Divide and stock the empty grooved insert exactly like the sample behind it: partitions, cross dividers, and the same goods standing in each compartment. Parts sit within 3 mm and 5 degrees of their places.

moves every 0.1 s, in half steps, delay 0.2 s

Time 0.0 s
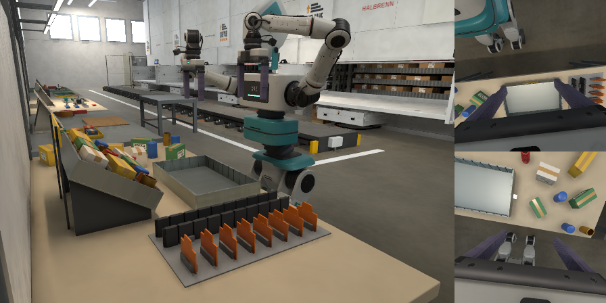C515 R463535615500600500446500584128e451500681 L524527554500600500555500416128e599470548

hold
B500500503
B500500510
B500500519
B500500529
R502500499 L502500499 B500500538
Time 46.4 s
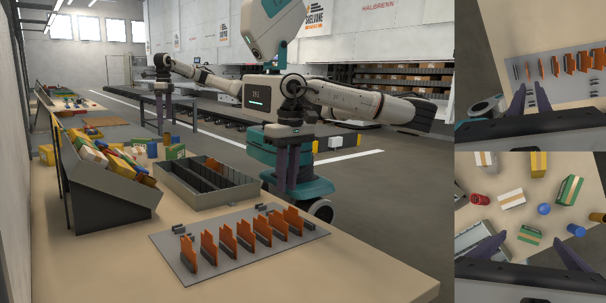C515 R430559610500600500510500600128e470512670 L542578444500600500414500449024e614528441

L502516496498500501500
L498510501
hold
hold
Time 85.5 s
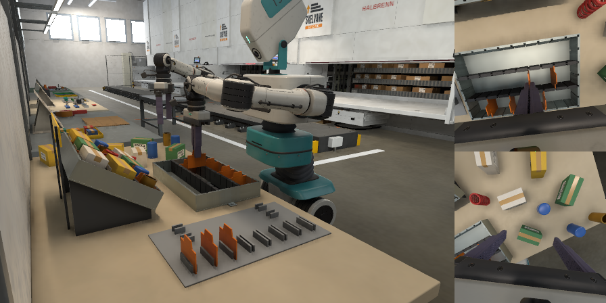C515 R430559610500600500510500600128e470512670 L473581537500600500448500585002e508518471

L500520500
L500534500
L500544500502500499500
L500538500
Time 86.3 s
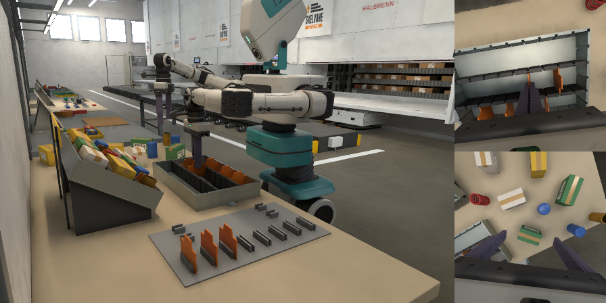C515 R430559610500600500510500600128e470512670 L473592537500600500449500586002e508524470

L500506500
L500502500
hold
hold
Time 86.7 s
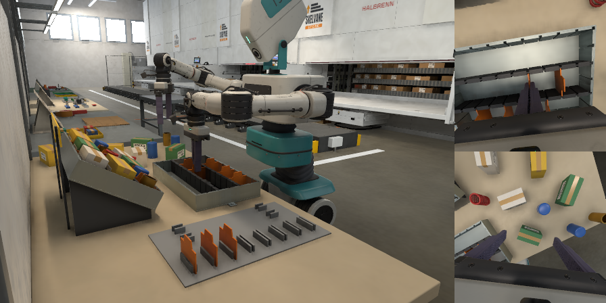C515 R430559610500600500510500600128e470512670 L473595537500600500449500586002e508526470

L500502500500500500522
hold
hold
hold
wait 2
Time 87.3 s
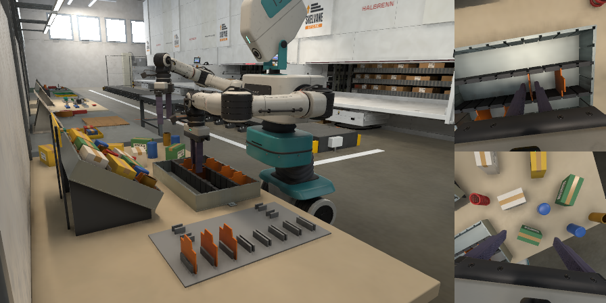C515 R430559610500600500510500600128e470512670 L473595537500600500449500586024e508526470

L500490500e499484503
L500474500e499480503
L503450493e504476495
L504426481e512462485
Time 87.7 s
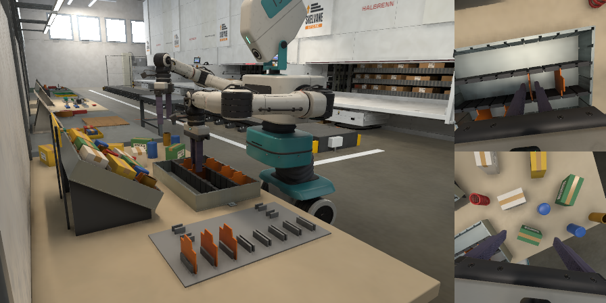C515 R430560610500600500510500600128e470512670 L473594537500600500449500586024e508524470

L511428453500492500500
L518450423500482500500
L523474405500472500500
L523492405499466498500
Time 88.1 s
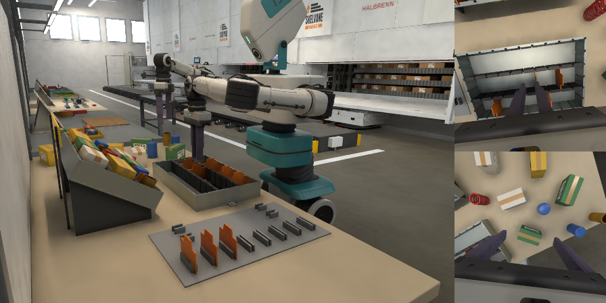C515 R430560610500600500510500600128e470512670 L475579527499600501443499582024e514517462

L522500411499464498500e558498442
L522502411499462498500e564498443
L523500410499462498500
L523500410499462498500
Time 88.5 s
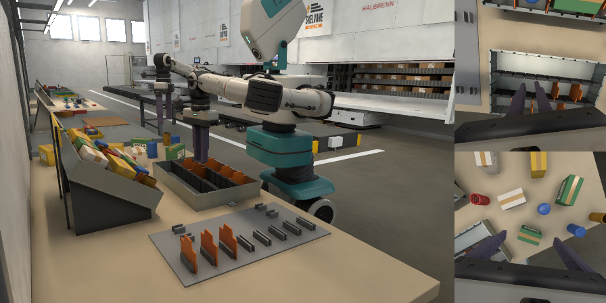C515 R430559610500600500510500600128e470512670 L479578509499600500425499567024e524517451

L522500411499462498500
L522500411500462500500
L521500409500462500500
L521500409499464498500e562502475
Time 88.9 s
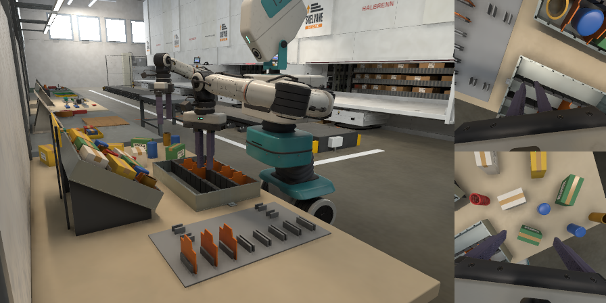C515 R430559610500600500510500600128e470512670 L484578489500600501409500542024e539518440

L520500412499464498500e558500480
L520498412497462499500e558502483
L521500409497462499500e557504485
L521500409500462500500e550504490
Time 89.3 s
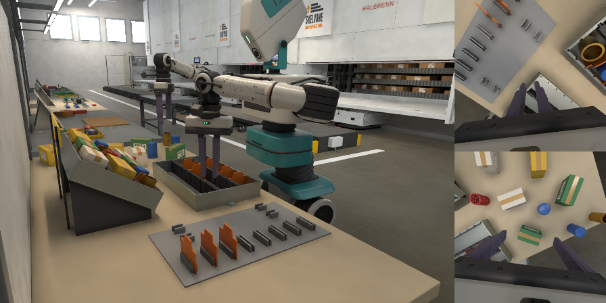C515 R430559610500600500510500600128e470512670 L489577469500600501401500514024e553519434

L522500411500462500500
L522500411497462499500
L522500411497462499500
L522500411500462500500
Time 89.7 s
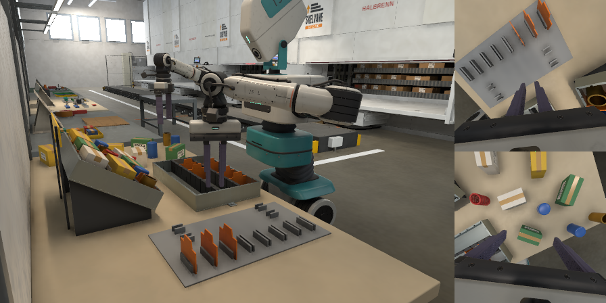C515 R430559610500600500510500600128e470512670 L494577449500600501401500485024e565520432

L522500408500464500500
L524500402497466499500
L521504409497474499500
L518512423500484500500e510496501
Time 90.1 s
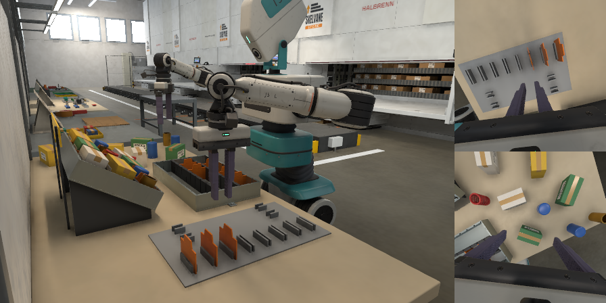C515 R430559610500600500510500600128e470512670 L499577429500600501409500457024e572522431

L512520448e507498500
L505520478
L501516497
L498510501
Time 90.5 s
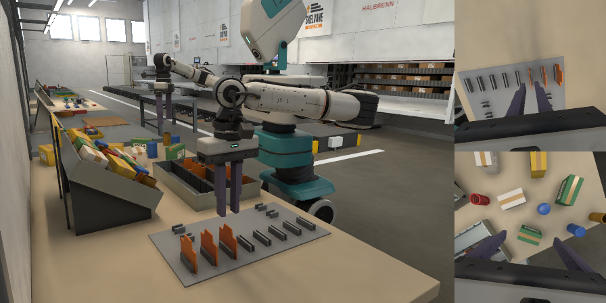C515 R430559610500600500510500600128e470512670 L502580414500600501415501448024e574522431

hold
L500502500
hold
hold
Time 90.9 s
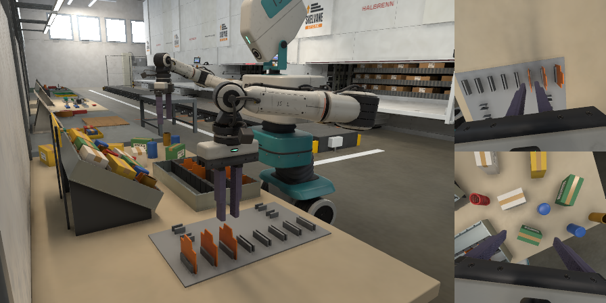C515 R430559610500600500510500600128e470512670 L502582414500600500414500448024e575523431

hold
L501512502
L501528502
L500544500
L500552500
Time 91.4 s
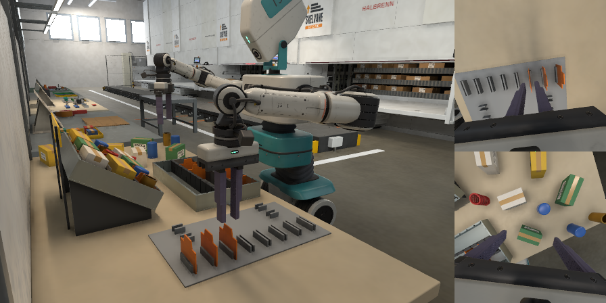C515 R430559610500600500510500600128e470512670 L502585415500600500414500449024e575524431

L501544502
L500528500
L500512500
hold
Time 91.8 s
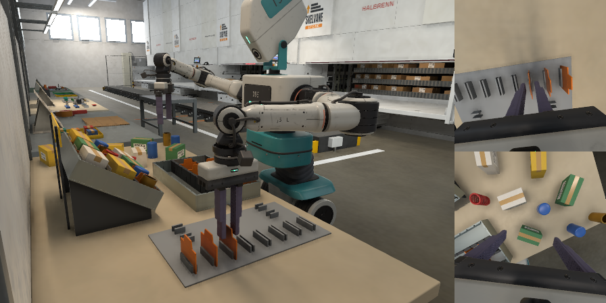C515 R430559610500600500510500600128e470512670 L502594415500600500414500449024e575526431

hold
L500500500500500500476
hold
hold
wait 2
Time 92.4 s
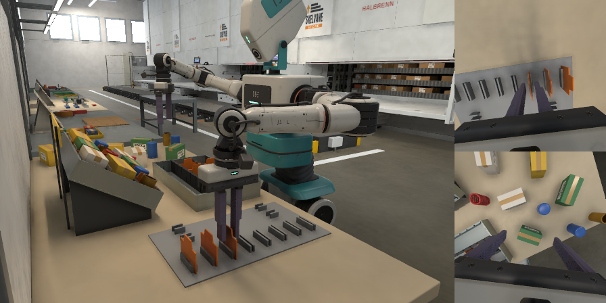C515 R430559610500600500510500600128e470512670 L502595415500600500414500448013e575526431

hold
L500496500
L500484500
L499468503
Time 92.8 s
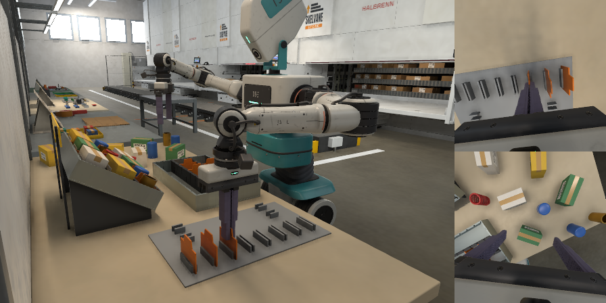C515 R430559610500600500510500600128e470512670 L502595415500600500414500449002e575526431

L497446511
L495432527500502500500
L491440553500512500500
L487456577500524500500
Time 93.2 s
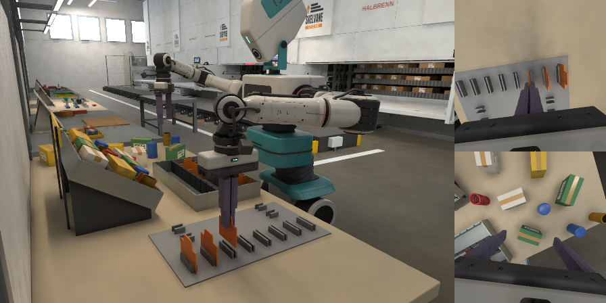C515 R430559610500600500510500600128e470512670 L502586416500600500414500449002e575525431

L486474582499532498500e487484501
L486488580501536497500
L486496575502538499500
L486498575503538501500
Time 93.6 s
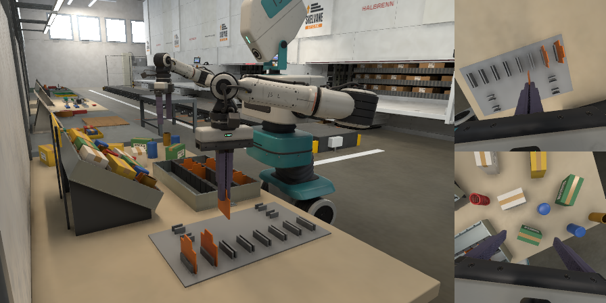C515 R430559610500600500510500600128e470512670 L499577432500600499406499466002e574522431

L487500577503538501500
L487500577500536500500
L486500575500536500500
L486498575502538499500
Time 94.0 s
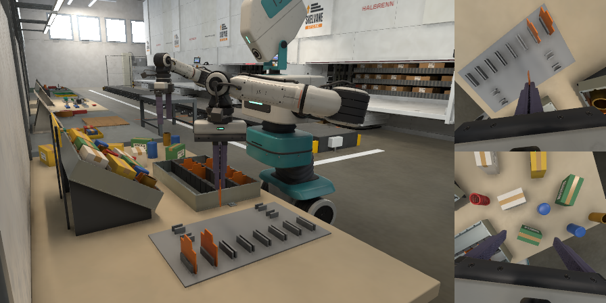C515 R430559610500600501510499600128e470512670 L496577449500600500400500495002e569521431

L486498575502538499500e458492508
L486500575500536500500e460486508
L487500577501536502500
L487500577503536501500
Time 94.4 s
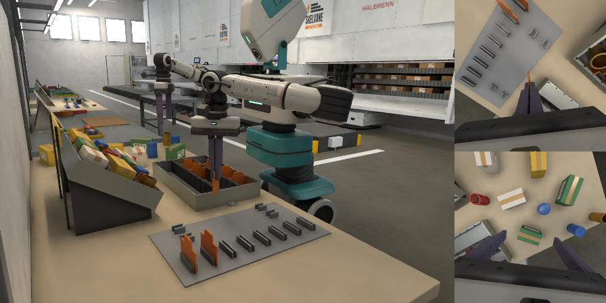C515 R430559610500600501510499600128e470512670 L493577466500600499403500523002e560520432

L486498575502536499500
L486498575500538500500
L487500577500538500500
L486500575500536500500
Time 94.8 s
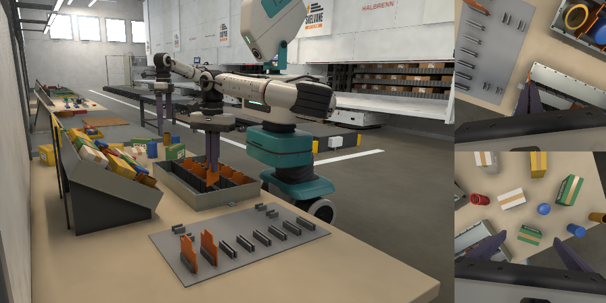C515 R430559610500600501510499600128e470512670 L490577483500600499413500549002e550518436

L486500575502536499500e444490531
L485498578503536501500
L485498581501536502500
L484502583500534500500
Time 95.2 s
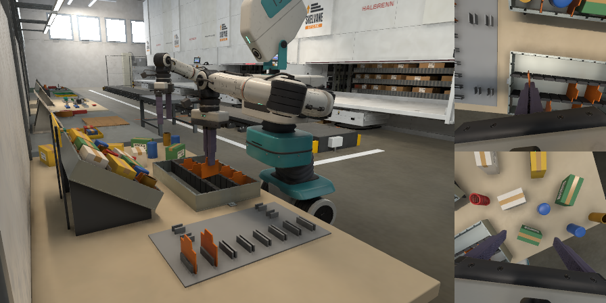C515 R430559610500600501510499600128e470512670 L487576500500600499431501572002e536517442

L484508576500524500500
L488516564501512502500
L495520536
L499518510
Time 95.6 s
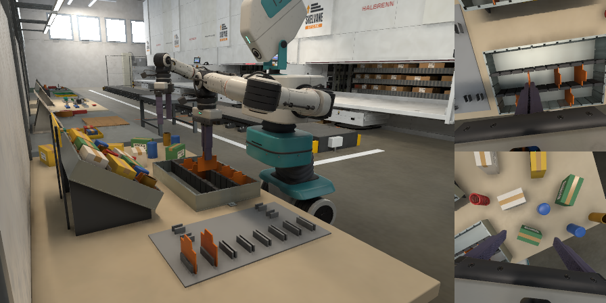C515 R430560610500600501510499600128e470512670 L484578517500600499448501585002e523516452

L500512500
L500508500
hold
L500500500
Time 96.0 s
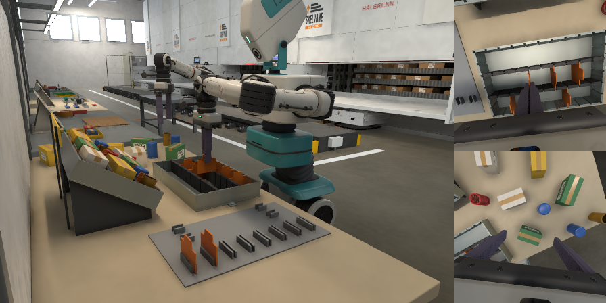C515 R430559610500600500510499600128e470512670 L483581520500600500448500586002e520518455

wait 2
L500502500502500499500
L498506501
L498514501
L500520500e500502500
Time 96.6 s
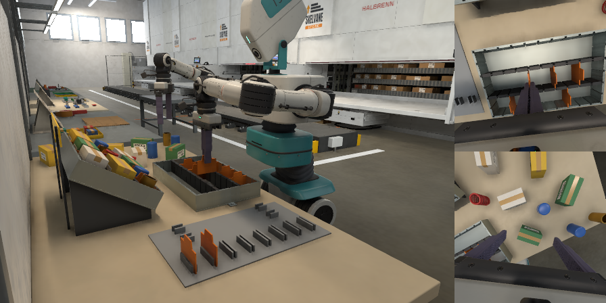C515 R430559610500600500510500600128e470512670 L483582520500600500448500586002e520519455

L500532500
L500542500
L500538500
L500526500
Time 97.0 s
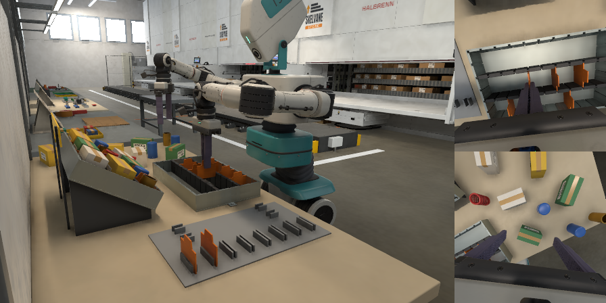C515 R430559610500600500510500600128e470512670 L483587520500600500448500586002e520520455

L500520500
L500520500
L500514500
L500508500
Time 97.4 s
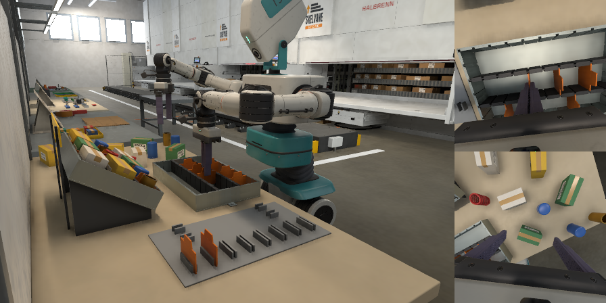C515 R430559610500600500510500600128e470512670 L483593520500600500448500586002e520524454

hold
hold
L500500500500500500522
hold
hold
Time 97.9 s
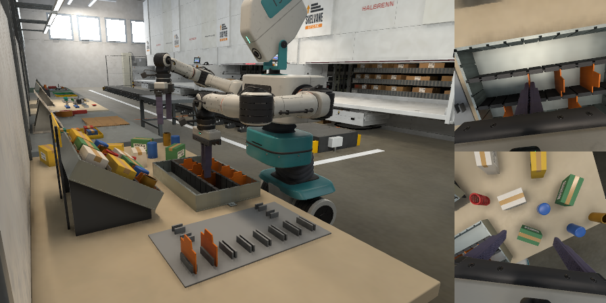C515 R430559610500600500510500600128e470512670 L483595520500600500448500586002e520525454

hold
hold
hold
L500498500
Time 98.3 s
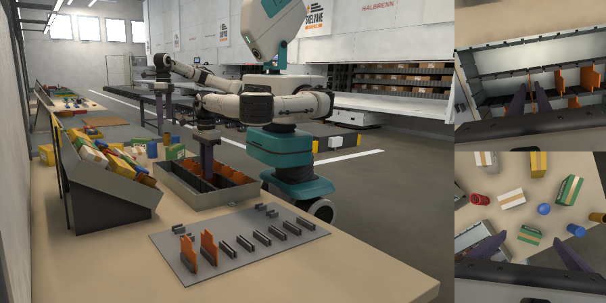C515 R430559610500600500510500600128e470512670 L483595520500600500448500586024e520525454

L500484500
L499464498
L501438487
L502422470500498500500
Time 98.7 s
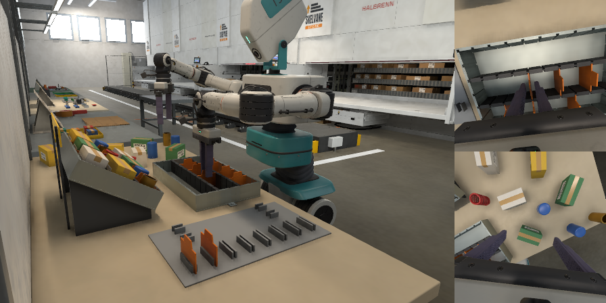C515 R430559610500600500510500600128e470512670 L483592520500600500448500586024e520524454

L506438442500486500500e541468467
L506464416500476500500e558482454
L507484410499468498500e559494455
L506494416499464498500e555498463
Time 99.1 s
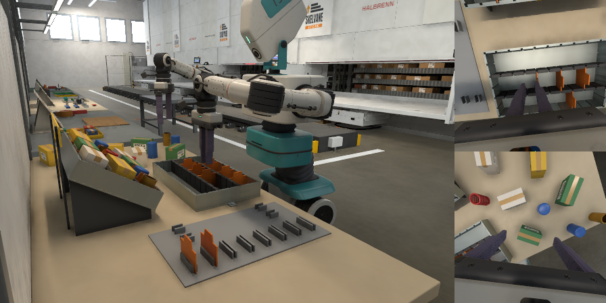C515 R430559610500600500510500600128e470512670 L484579511499600500442499582024e525518450

L505500419500462500500
L505500419500462500500
L505500419499462498500
L505500419497462499500
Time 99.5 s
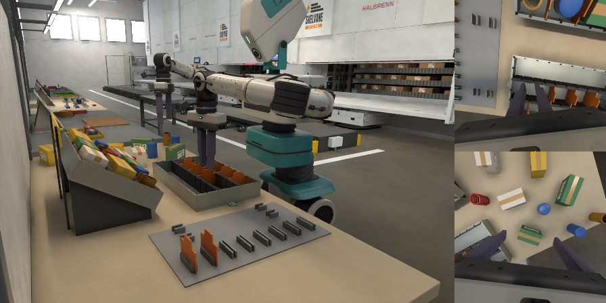C515 R430559610500600500510500600128e470512670 L485577492500600501422499563024e538517441

L505500419498464501500
L505500419500464500500
L505500419499462498500
L507500420497462499500e534498490
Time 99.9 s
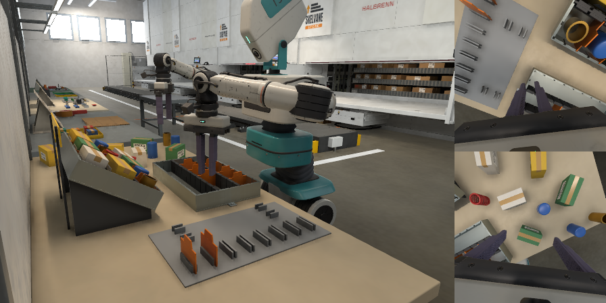C515 R430559610500600500510500600128e470512670 L486577474499600501408499538024e549519435

L507500420498464501500e537496491
L505500419500464500500
L505500419500462500500
L505500419498462501500
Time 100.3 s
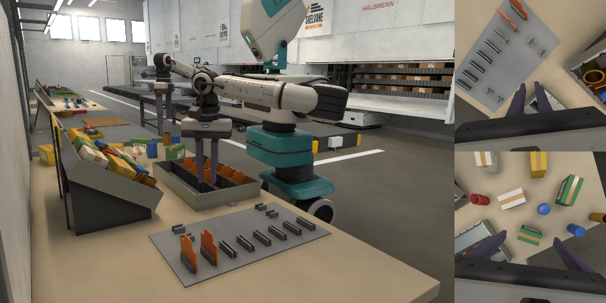C515 R430560610500600500510500600128e470512670 L488577456500600501401500510024e558519433

L505500419498464501500
L507500420499464498500
L507500420499462498500
L505500419498462501500
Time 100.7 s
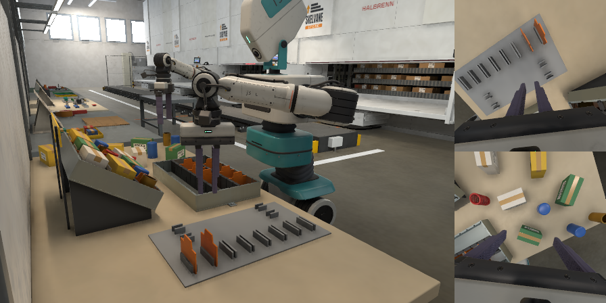C515 R430559610500600500510500600128e470512670 L489577438500600501402500482024e563521432

L505500414498464501500e503494501
L506502411497468499500
L505508421497478499500
L506518437498490501500
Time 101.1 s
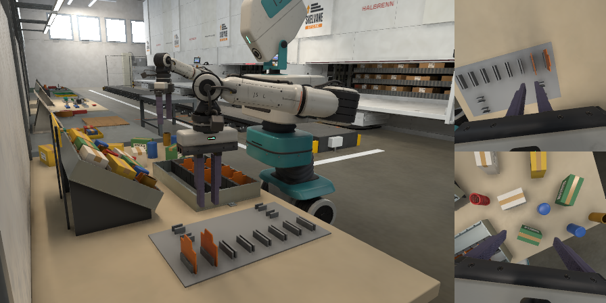C515 R430559610500600500510500600128e470512670 L490577417500600500412500452024e563520432

L501520464
L500518488
L500512500
L500506500
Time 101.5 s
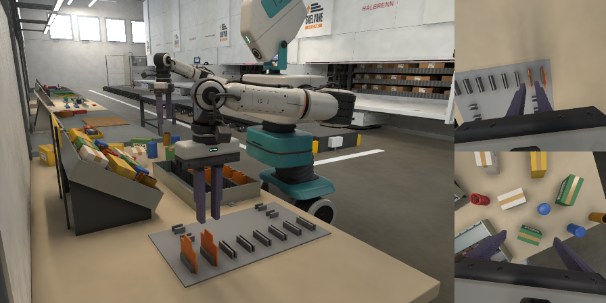C515 R430559610500600500510500600128e470512670 L491581408499600500414500448024e562522432

hold
L498502501
hold
hold
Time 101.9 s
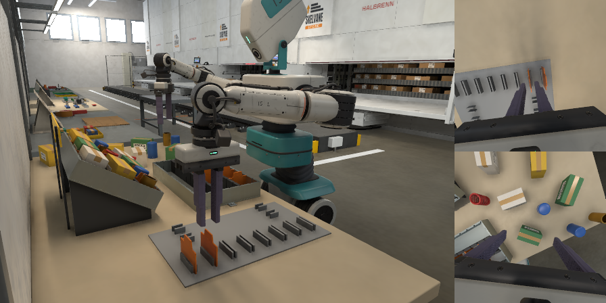C515 R430559610500600500510500600128e470512670 L491582408500600500414499448024e562522432

L500512500
L501528502
L503544501
L500552500
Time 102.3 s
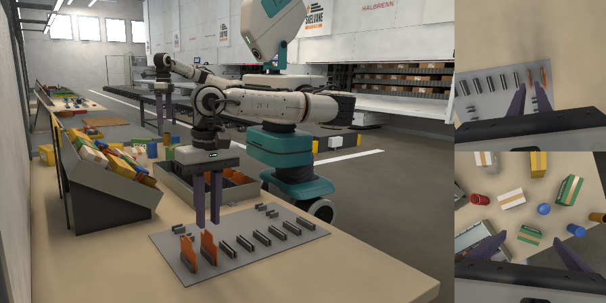C515 R430559610500600500510500600128e470512670 L491584408499600500414499449024e562523432

L500542500
L500528500
hold
L500504500
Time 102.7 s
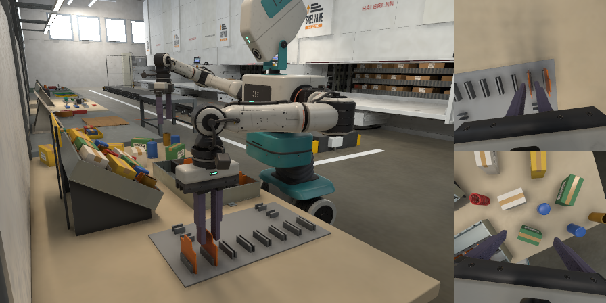C515 R430559610500600500510500600128e470512670 L491594408500600500414500449024e563527432

L500500500500500500476
hold
hold
hold
hold
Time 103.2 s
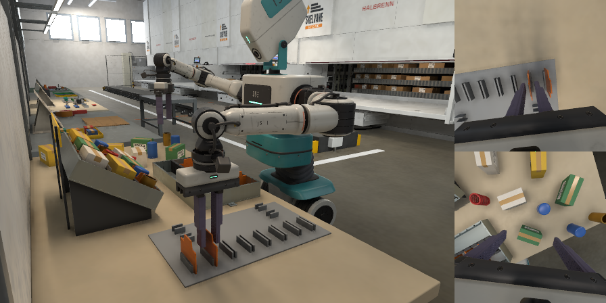C515 R430559610500600500510500600128e470512670 L491595408500600500414499449024e563527432

hold
L500498500
L500484500
L499466503
L496444512e501476502
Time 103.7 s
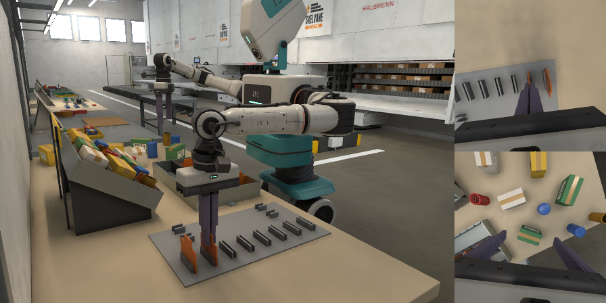C515 R430559610500600500510500600128e470512670 L491595408500600500414500449002e563527432

L492432529502502499500e492470503
Re504494502 L484440557502512499500
L476456581499522498500
L472474591500530500500
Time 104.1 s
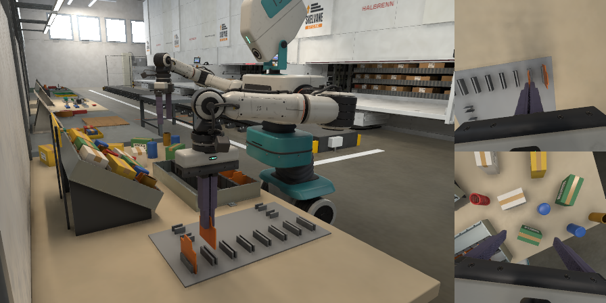C515 R430560610500600501510499600128e470512670 L490584411499600500414499449002e563522432

L474490590502536499500
L474498587502538499500
L474498587502538499500
L474500587502538499500
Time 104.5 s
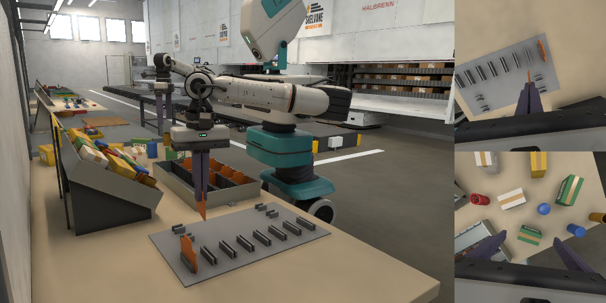C515 R430559610500600500510500600128e470511670 L485577430500600499405500469002e559520433

L472500586500538500500e463492512
L472500586501536502500e465490512
L474498587501536502500
L474498587502538499500
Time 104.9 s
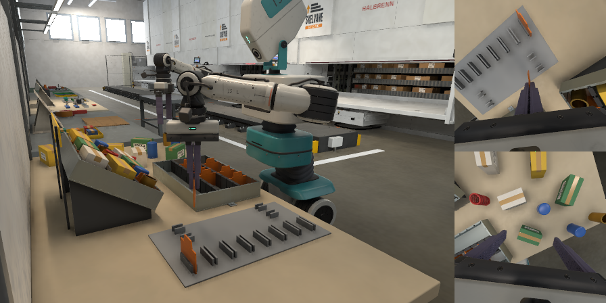C515 R430559610500600501510499600128e470511670 L479577449500600499400500498002e552519435

L474500587502538499500
L474500587500538500500
L474498587501538502500
L473498585501538502500e448490533
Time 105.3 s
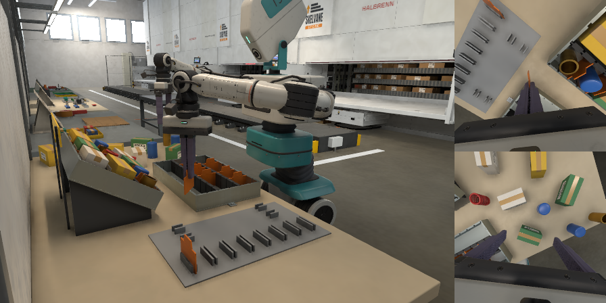C515 R430559610500600501510499600128e470511670 L473577469500600500404500526002e541518439

L473500585500536500500
L474500587500536500500
L473500588503538501500
L473498585503538501500
